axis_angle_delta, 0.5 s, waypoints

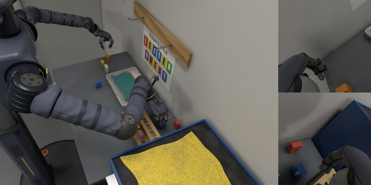R 579 -217 113, -2 -5 -100, 51 -86 3, 28, tips 15 25 124, 23 68 125, 6 68 125, -10 41 66, -21 39 59. L 522 475 121, 0 0 -100, -100 -5 0, 32, tips 15 -23 124, 24 -71 125, 6 -71 126, -10 -40 66, -21 -39 59. Base. Camera 179 -794 1011, 30 63 -72, 92 -40 4

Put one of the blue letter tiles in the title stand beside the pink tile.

right position: 3.0 0.3 -0.4; rotation: 0.09 -0.09 -0.99 18.7; gripper: 2.9; thumb: 0.0 0.0 0.0; index: 0.0 0.0 0.0; middle: 0.0 0.0 0.0; ring: 0.0 0.0 0.0; little: 0.0 0.0 0.0
left position: 0.0 0.0 0.0; gripper: 3.2; thumb: 0.0 0.0 0.0; index: 0.0 0.0 0.0; middle: 0.0 0.0 0.0; ring: 0.0 0.0 0.0; little: 0.0 0.0 0.0
base: 0.0 0.0 0.0
